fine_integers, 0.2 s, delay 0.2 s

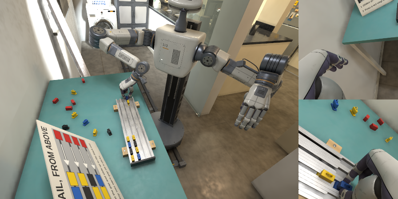R 420 -132 40, 1 0 -100, 76 -65 0, 1, tips 15 34 124, 16 56 126, 7 45 63, -10 42 56, -22 41 51. L 406 463 241, 0 0 -100, -100 0 0, 96, tips 15 12 123, 21 -106 124, 4 -106 125, -13 -107 122, -28 -104 102. Base. Camera 973 348 663, -66 -37 -66, -54 84 7
42010,-13211,3997,28559,13045,79,102,1471,3430,12399,1600,5587,12564,672,4478,6270,-1028,4193,5616,-2175,4145,5074,40555,46316,24081,-22209,22195,10,9600,1503,1197,12309,2110,-10565,12424,398,-10618,12530,-1255,-10692,12154,-2814,-10438,10222,0,0,0

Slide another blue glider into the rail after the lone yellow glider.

44445,-10247,4013,28577,13069,55,0,1616,4074,12201,1751,4933,12313,670,4474,6250,-1050,4214,5604,-2100,4060,5122,40645,46336,24021,-22216,22205,12,9600,1500,1195,12309,2112,-10564,12424,398,-10617,12530,-1257,-10692,12153,-2816,-10437,10222,14,12,1
